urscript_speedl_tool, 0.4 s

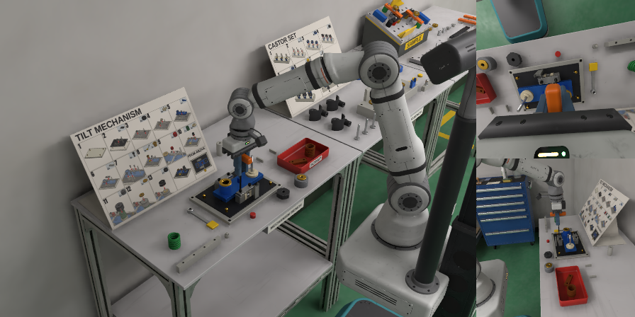R 9 943 1307, 0 100 0, -73 0 -68, 17. Camera 1081, 0 57 82, 100 0 0

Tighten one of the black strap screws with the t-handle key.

speedl(in_tool([-0.003, 0.008, 0.000, 0.00, 0.01, 2.23]), a=5)
rq_move(254)
